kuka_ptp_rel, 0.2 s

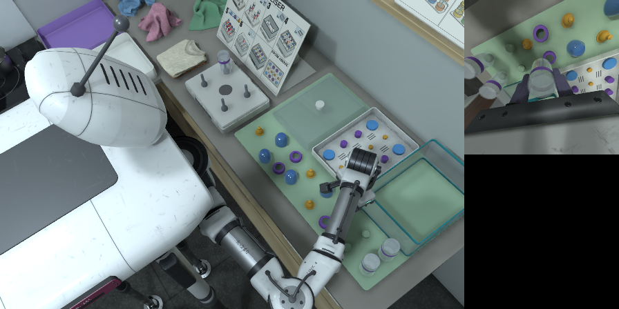R joints 90 85 -89 121 85 -93 39, 605 -209 138, 1 -1 -100, 15 99 -1, 45. Torso joints 663. Base. Camera 175 -487 1261, 19 47 -86, 83 -55 -12

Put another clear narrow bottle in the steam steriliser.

PTP_REL {A1 -3.44, A2 0.67, A3 0.91, A4 4.89, A5 1.37, A6 -0.72, A7 8.32}
GRIP(34.7)
